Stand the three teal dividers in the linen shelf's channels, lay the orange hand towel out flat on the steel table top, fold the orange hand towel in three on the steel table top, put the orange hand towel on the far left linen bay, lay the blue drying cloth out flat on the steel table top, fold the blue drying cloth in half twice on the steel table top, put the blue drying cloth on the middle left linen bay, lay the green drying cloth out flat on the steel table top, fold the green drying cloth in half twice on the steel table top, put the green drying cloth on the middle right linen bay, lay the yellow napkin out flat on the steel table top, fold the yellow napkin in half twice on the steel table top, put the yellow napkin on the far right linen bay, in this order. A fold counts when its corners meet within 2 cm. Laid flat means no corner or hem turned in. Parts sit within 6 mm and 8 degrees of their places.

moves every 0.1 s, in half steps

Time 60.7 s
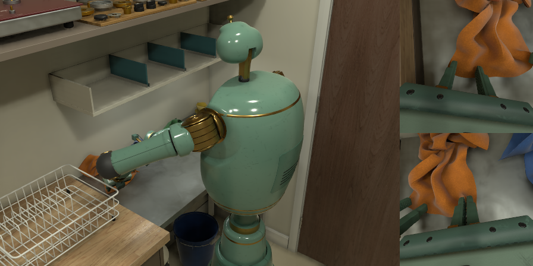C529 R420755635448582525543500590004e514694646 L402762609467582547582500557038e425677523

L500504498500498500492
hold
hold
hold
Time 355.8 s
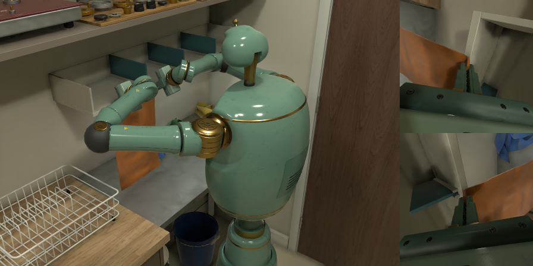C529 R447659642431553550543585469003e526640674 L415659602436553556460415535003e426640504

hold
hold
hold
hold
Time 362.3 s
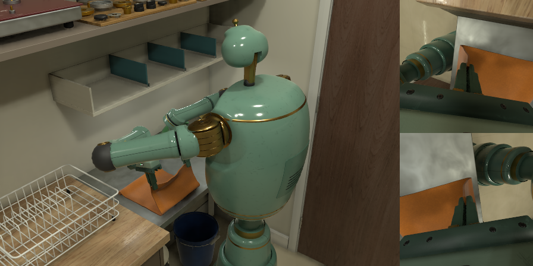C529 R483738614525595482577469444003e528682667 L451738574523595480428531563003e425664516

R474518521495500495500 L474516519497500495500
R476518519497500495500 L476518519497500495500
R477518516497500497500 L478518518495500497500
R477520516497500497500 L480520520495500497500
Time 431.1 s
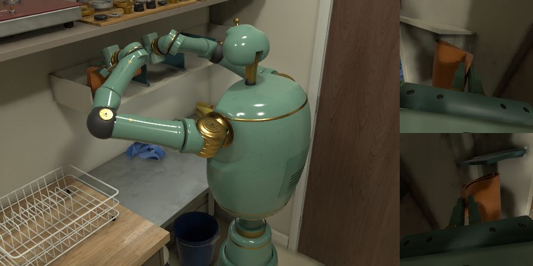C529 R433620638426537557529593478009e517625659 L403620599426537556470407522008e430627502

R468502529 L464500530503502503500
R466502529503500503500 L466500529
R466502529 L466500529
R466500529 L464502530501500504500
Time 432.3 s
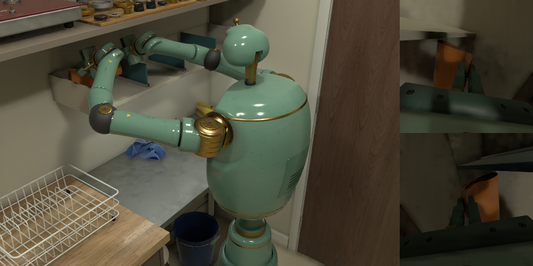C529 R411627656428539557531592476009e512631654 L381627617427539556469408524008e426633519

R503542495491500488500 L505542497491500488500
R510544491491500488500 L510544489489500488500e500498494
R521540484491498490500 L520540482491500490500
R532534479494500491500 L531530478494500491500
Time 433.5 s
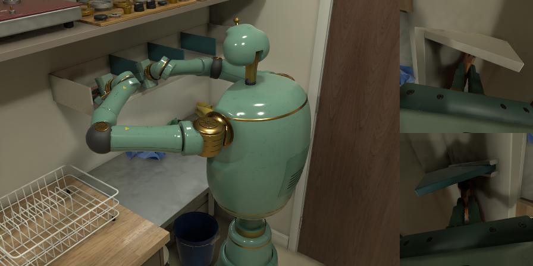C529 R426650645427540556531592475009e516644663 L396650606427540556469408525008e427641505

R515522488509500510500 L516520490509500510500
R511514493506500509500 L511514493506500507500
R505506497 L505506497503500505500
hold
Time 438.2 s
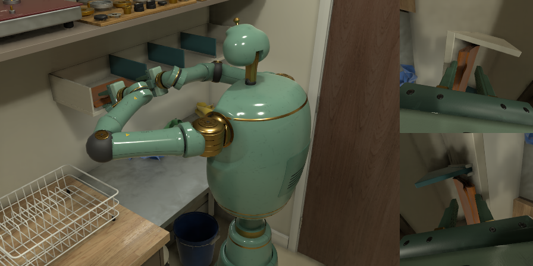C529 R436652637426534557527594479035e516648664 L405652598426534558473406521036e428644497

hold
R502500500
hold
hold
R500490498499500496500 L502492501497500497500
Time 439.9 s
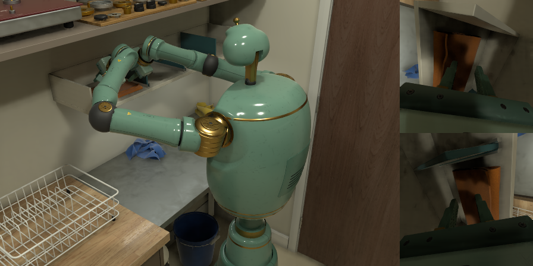C529 R423643639442567546553574459035e509637651 L401643611441567546448425541036e427630518

hold
R502498500500498500500
hold
hold
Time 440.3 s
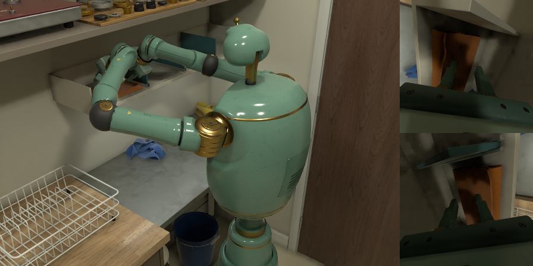C529 R422643639442567546553574459035e508637651 L400642612441567545447426541036e427630519

R506504499497500497503 L503504495497500495497
R514508497492500492492 L506508490493500489491
R520514497488500486500 L506512484488500485500
R524518496485500481494 L505516480485500481494
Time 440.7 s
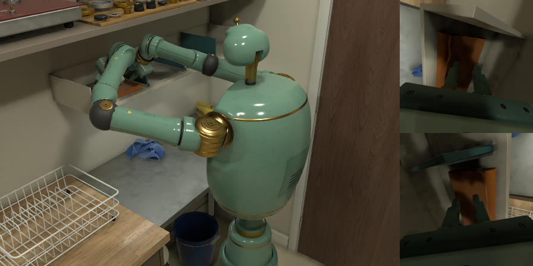C529 R424644639444571543556570456027e509636652 L401644610445572543443430544027e427629519

R524520498481502476500 L505520480482500478500
R521520503479500474497 L503522479479500474497
R520520505479500474500 L501520479479500474500
R520518507479500474500 L499518482479500474500
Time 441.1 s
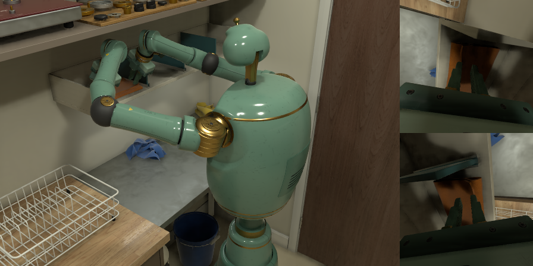C529 R429649639461587530568550447018e509635651 L401649605461587530431451553018e428627521

R518516506481500476500 L498516484481500476500
R516512504484500477497 L498512484484500479497
R511508503487500483500 L498508486487500483500
R509506502491500488500 L499506490491500488500
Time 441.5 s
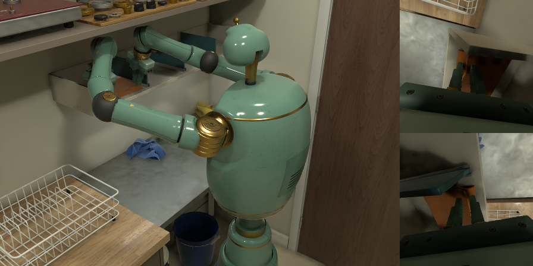C529 R432652641476595519575531442015e508632648 L401652602476595519425469558015e429625525

L501502496495500495500
hold
hold
hold
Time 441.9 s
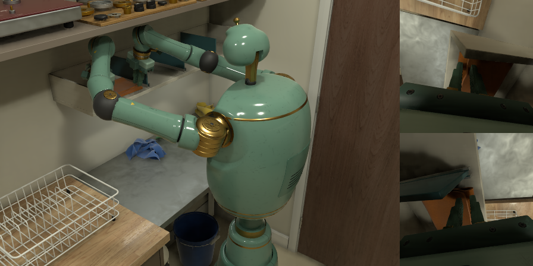C529 R433653641478596517576528441015e508632648 L401652602478596517424472559015e429625526

R502502500 L501504498500500498500
R502506500498500499500 L501508498498500499500
R502508501497500497500 L501510498498500499500
R502510500497500497500 L502512500497500497500
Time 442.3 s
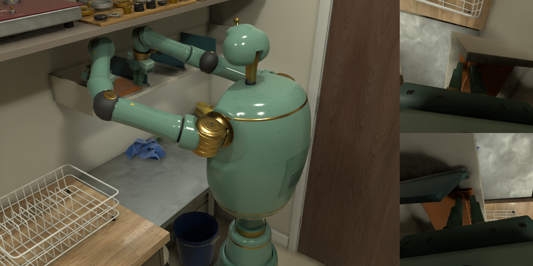C529 R433654641479597516576526441015e508632648 L401654601479597516424474560015e429625526

R501512498497500497500 L500512500497500497500
R501512498497500497500 L500512500497500497500
R502510500 L501510498
R502506500500500498500 L501506498500500498500
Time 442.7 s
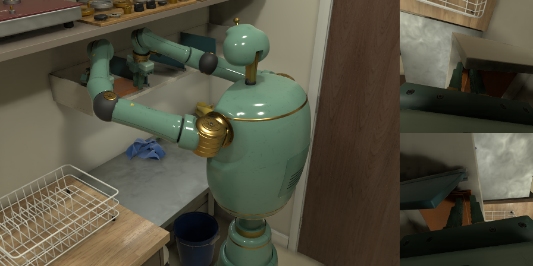C529 R433656641481597514577523441015e507634648 L401657601482597514423477560015e429626527

R502502500
L502502500500500500497
L502502500498500500496
hold
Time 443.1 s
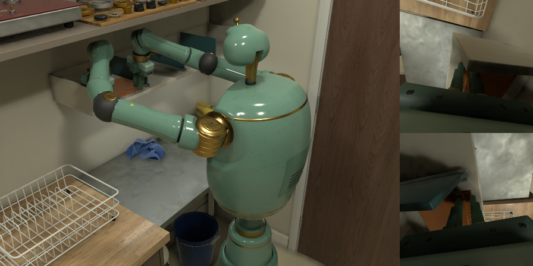C529 R433657641482597514577523441015e507634647 L401657601482597514423477560012e429626527

L500500500500500500503
hold
hold
hold
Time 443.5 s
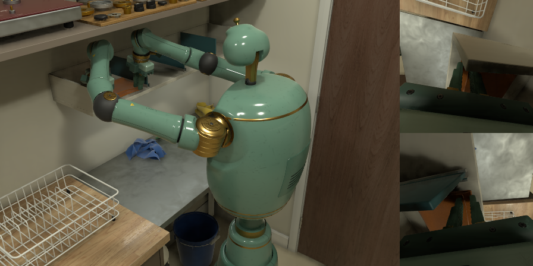C529 R433657641482597514577523441015e507634647 L401657601482597514423477560015e429626527

R502500500500500502497 L501500498502500501497
R503500497503500503495 L503500497503500503495
R503500497503500505500 L503500497503500505500
R503500497503500505500 L503500497503500505497
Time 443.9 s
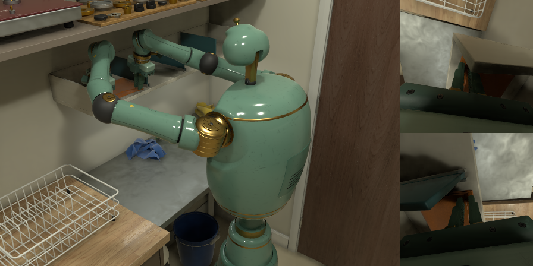C529 R433657640479597516576526441011e508634649 L401657601480597516424474560010e428627525

R504500499503500505500 L503500497505500505500
R501500498505500505497 L503500497505500505504
R501500498505500505500 L503500497503500505500
R503500497503500505500 L501500498503500505500
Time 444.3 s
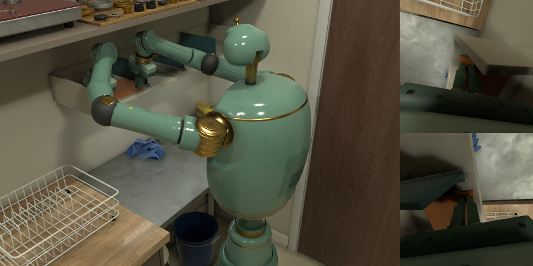C529 R434657640475595519575531442006e509636651 L402657600476595519425469559007e428628522

L502502500503500503497
L502502500
L500500500500500500508
L500500500
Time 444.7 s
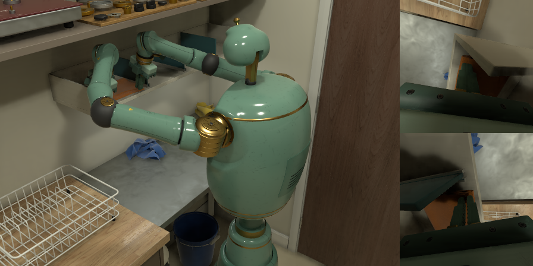C529 R434657640474595520575533442006e509636652 L402657600474594520426467558000e428628521

hold
hold
hold
R500496500 L500498500
R500494500502500500503 L500494500
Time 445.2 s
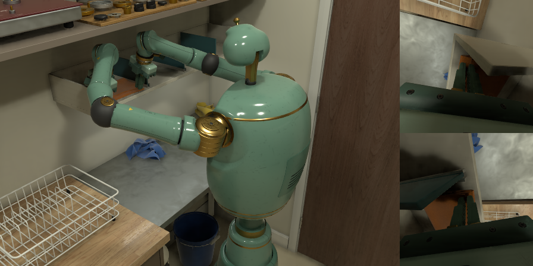C529 R434656640474595520575533442006e509636652 L402657600474594520426467558006e428628522

R501490498502500501500 L500488500
R501486498501500504508 L502486500500500502510
R502486500501500504500 L503484497503500503500
R504486499503500503506 L505486497503500505516
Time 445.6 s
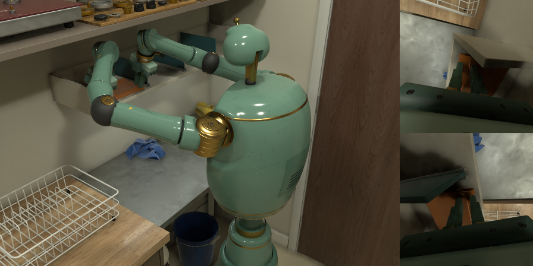C529 R434654640472594521574535443015e509635652 L402654600473594521426466558016e428627521

R505490497505500503500 L505490497503500505500
R505492497503500503500 L505492497503500503500
L503496497
hold
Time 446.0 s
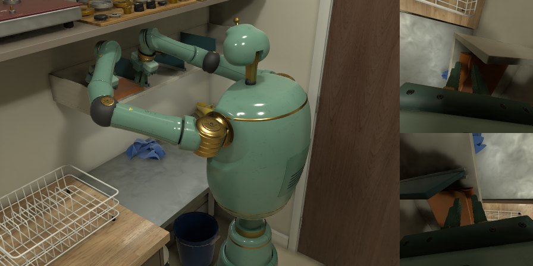C529 R435652639470593523573537443021e510634653 L403653600470593523427463557022e428627520

hold
hold
R502502500500500498504 L501500498500500498504
R501506498497500497503 L501502498497500497503
R503508497497500495500 L500506498497500495500
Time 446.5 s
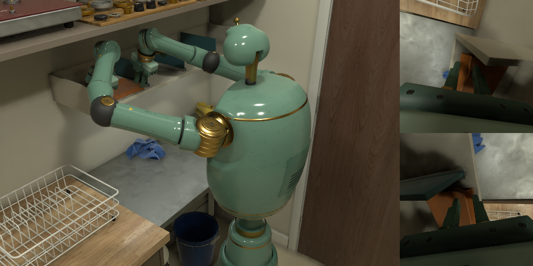C529 R435653639472593522574536443024e510634653 L403653599472593522426464557025e428627520

R503508497497500495500 L500508498495500495500
R503510497495500495500 L502510500495500495500
R501512498495500495500 L502510500497500495500
R502512500 L502512500
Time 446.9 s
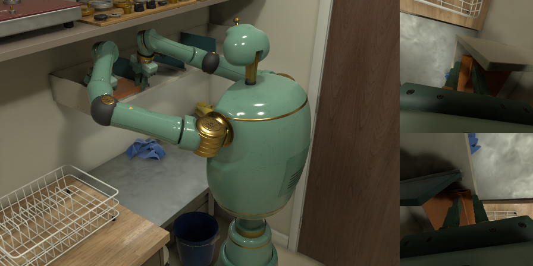C529 R435656639475595519575531442024e509635652 L402655599476595519425469559025e428627521

R500510500 L500510502
R500506500 L500508502
R502504500 L502506501
hold
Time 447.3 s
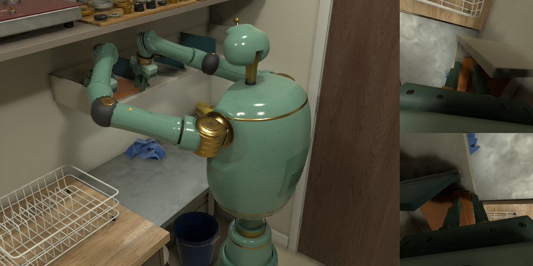C529 R435657639476595519575530442025e509636653 L402657600476595519425470559025e428628521

hold
hold
R502500500502500501497 L502500500500500502503
R501500498503500503505 L503500497503500503496
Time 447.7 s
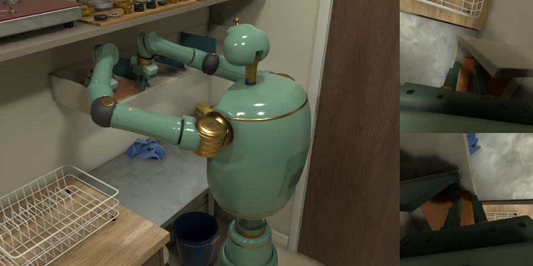C529 R435657639475595520575532442020e510636653 L403657600475595519425468558026e428628521

R501500498503500505507 L503500497503500505500
R501500498503500505506 L503498497503500505496
R502500500505500505500 L501498498505500505500
R504500499505500505500 L501500498506500507497
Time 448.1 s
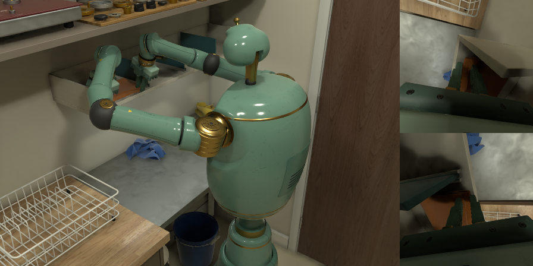C529 R435657639471593523574537443016e510637654 L403657599471593523427463557015e427629519

R503500497506500507490 L501500498506500507500
R501500498504500507497 L502500500506500507500
R502502500504500507511 L502500500504500507500
R502500500506500507500 L504500499506500507497
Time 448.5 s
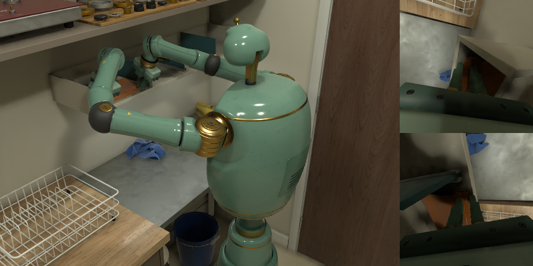C529 R436657638466590526571543445015e511638657 L403657599466590526429457556012e427630516

R501500498505500505500 L504500499505500505496
R503500497505500505497 L503500497505500505500
R503500497506500507500 L503500497506500507500
R502498500504500507497 L502498500504500507500
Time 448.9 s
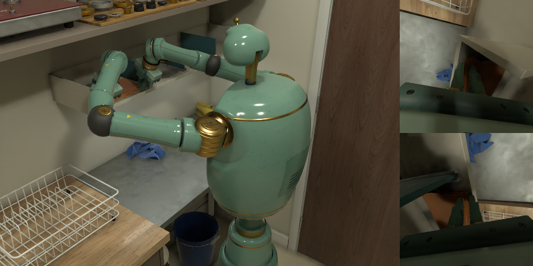C529 R436657638461587530569549447008e512639658 L404657599462587530431451554011e427631513

R502498500503500503494 L502498500
R502500500500500502503
R502500500500500500500
hold
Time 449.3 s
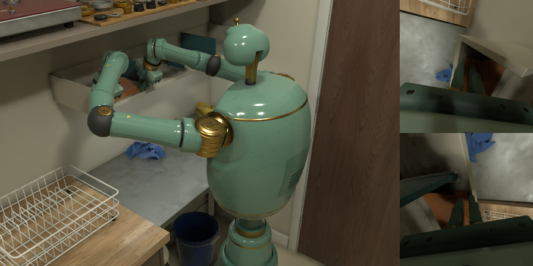C529 R436657638460587531569550447011e512639659 L404657599461587530432450553011e427632513

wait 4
L500502498
hold
hold
R498500500 L500500500
L498500500
R497500503 L497500503
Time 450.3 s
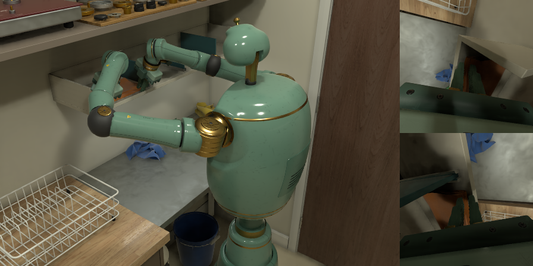C529 R436657638461587531569550447011e512639658 L404657599461587530432450553011e427632513

R495498503 L497500503
R493500506 L497500503
R493500506 L495500505
R495500505 L495500505
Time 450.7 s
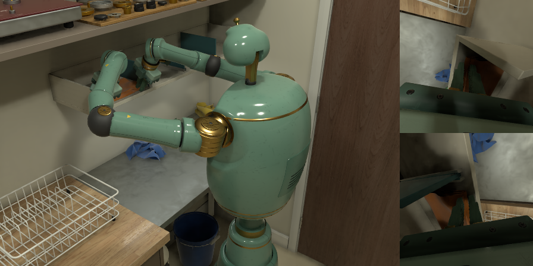C529 R435657639461587531569550447011e512639658 L403657599461587530431451553011e427632514

R495500505 L495500505
R497500505 L495500505
R497500505 L497502505
R497500503 L499502502
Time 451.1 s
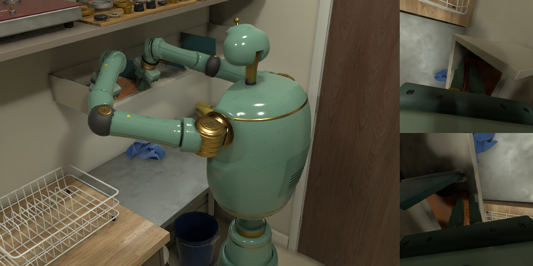C529 R434657640461587531569550447011e512640657 L402657600461587530431451553011e427632515

R496500501 L499502502
hold
hold
hold
R500496502 L499498502
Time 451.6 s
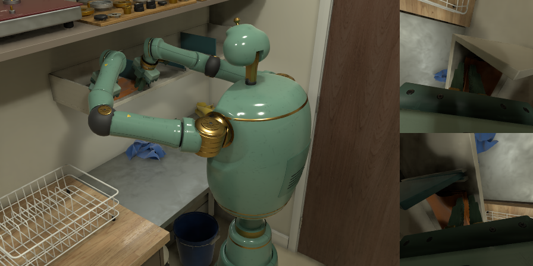C529 R433657640461587531569550447011e511640657 L402657600461587530432451554011e427632515

R500492502e497502497 L499494502
R500486500 L500488500
R501484498500500500504 L501486498502500501505
R501482498502500501500 L501484498
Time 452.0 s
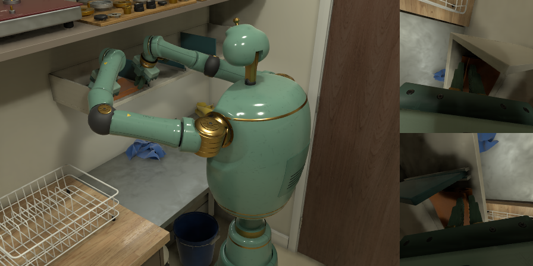C529 R433655640461587530569550447015e511639656 L401656601461587531432450553015e427631515

R501484498503500503500 L504482499503500503500
R503486495504500507500 L508484500504500507500
R504486493506500509500 L510486499506500509500
R506488490506500507500 L514488498506500507500
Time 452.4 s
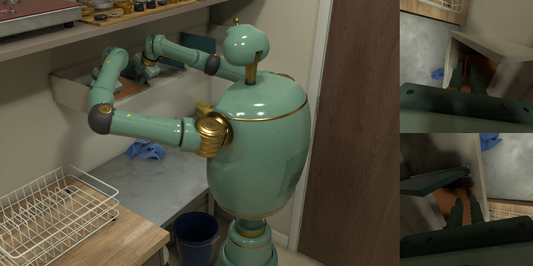C529 R434652639457584533566555449015e511638657 L402652601457584533434445552016e427630514

R503490487506500507503 L516490498505500505500
R503494489 L512492499503500505505
R502496491503500503500 L510496499503500503500
R501498496 L506498499
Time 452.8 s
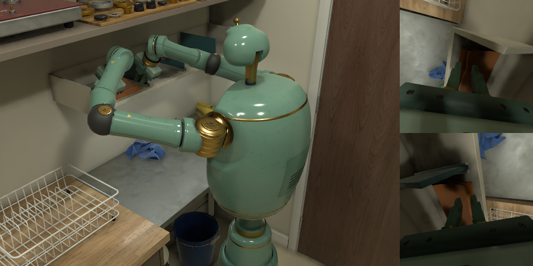C529 R434650637454581536564558450018e512637657 L405651600454581536436442550021e427630512

L502498500500500500497
hold
hold
hold
hold
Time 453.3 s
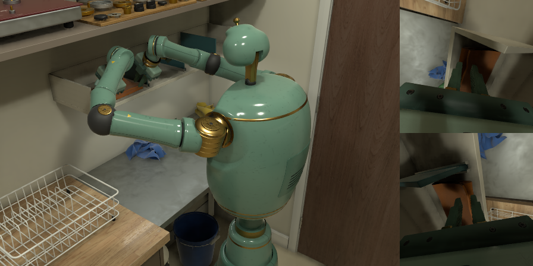C529 R434650637454581536564559451018e512637657 L405651601454581536436442550018e427630512

R520498491502498500507 L518500489499502502508
R539498482504496499523 L536498478497504505523
R559498479505494497500 L554496470497506505500
R571500478507492496503 L561498466495510505503
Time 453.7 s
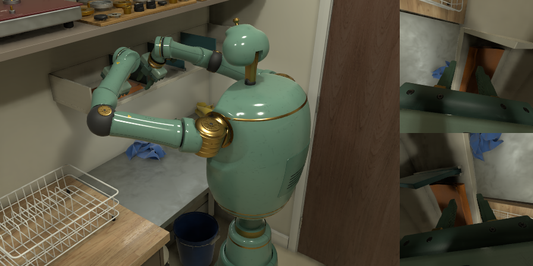C529 R441650634453580537566560454041e515634660 L412650597453580536439441552041e428629509

R564506492513488493500 L551506474490514511500
R550518504516482490500 L540514488487518514500
R540534512519478487500e517522527 L532532496484522517500
R537548515521476486500e518526529 L531550498484526517500
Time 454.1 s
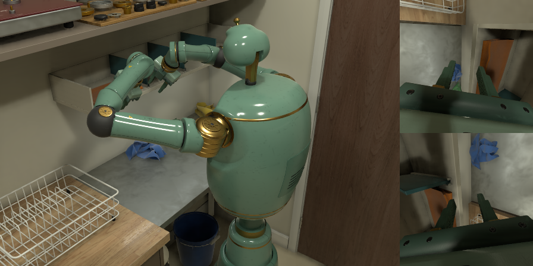C529 R453654634453578540574560470044e520634667 L421654593449578536453440565044e429629506

R533556516520476489500e524522529 L527562501484524517500e496512499
R533562516522476488500e522532529 L523566502484524519500e493526512
R530566519522476488500 L521566509484524519500e488540519
R523564525522476488500 L518564514484524519500
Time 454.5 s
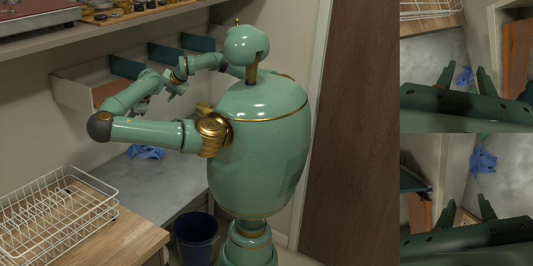C529 R460667638451575544582557495044e525642673 L426668594446576536474444579044e427635509

R522562528521476486500 L515560519484524519500
R524558529522476488500 L516554521486524518500
R524558529520478489500 L516552521486524516500
R522558529520478489500e537576515 L516554523484524517500
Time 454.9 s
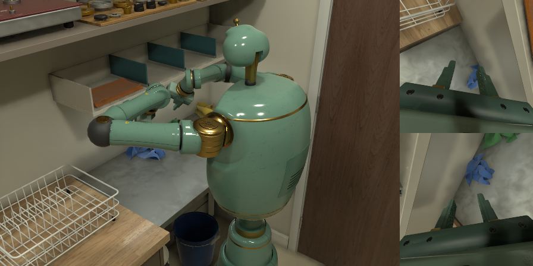C529 R464681644449572547586548518044e530655678 L429681599442573538497452588044e425641515

R521558532522476488500 L515558525484524519500
R521560534522476490500 L516560529486524518500
R521560534520476491500 L518560529486524518500
R519560534520476491500 L516562529486524518500
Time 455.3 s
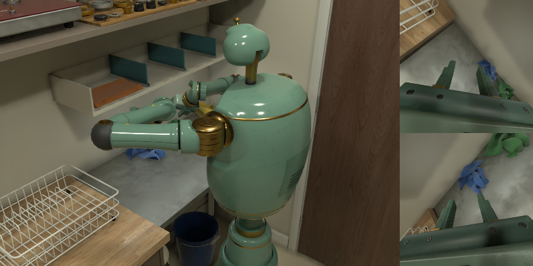C529 R468694651446569548584537541044e541671681 L433694605440569540519464591044e425649523

R519562534522476488500e559546512 L516566531486524518500
R519564532522476488500e556538510 L517568535486524518500
R513568534520478491500 L514568540486524518500
R507570537520478491500 L513570544486522516500
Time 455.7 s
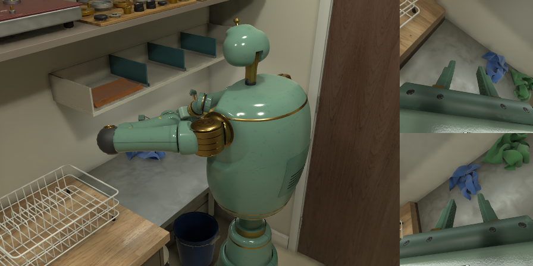C529 R472709659443566549577522560044e553679683 L436709613438565543539478589044e426659533

R503574543518478491500 L513576550486522516500
R499576544518478491500 L510578555487522516500
R494572543516480492500 L506572554489520515500
R491566539515482492500 L503566551491518513500
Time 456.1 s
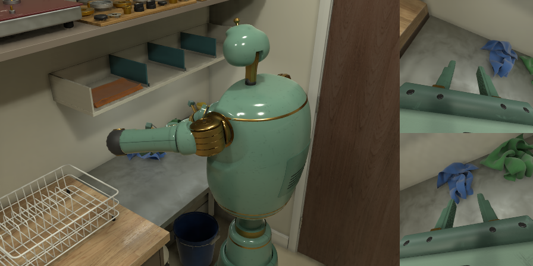C529 R471725668440563549567507573044e561680685 L438726624437563546555493584044e431667544

R493550531513486495500 L502550539492514508500
R495536522509490496500 L501534529493510506500
R499518513503494497500 L500516515497506505500
hold
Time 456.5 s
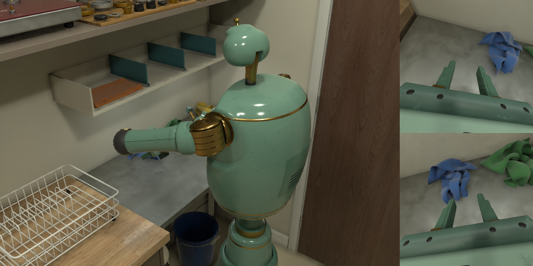C529 R470733673438562548561500579044e563681685 L438734631437562548561501579044e434670550

R500500500
L500498498
hold
hold
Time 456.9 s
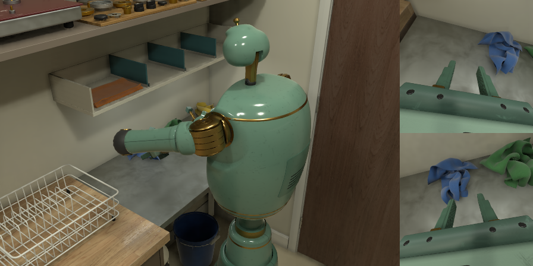C529 R470733673438562548561500579044e563681685 L437734631437561548561501579044e434670550

B500497500
B499487499
B498476499
L508498506500500500500 B498469499
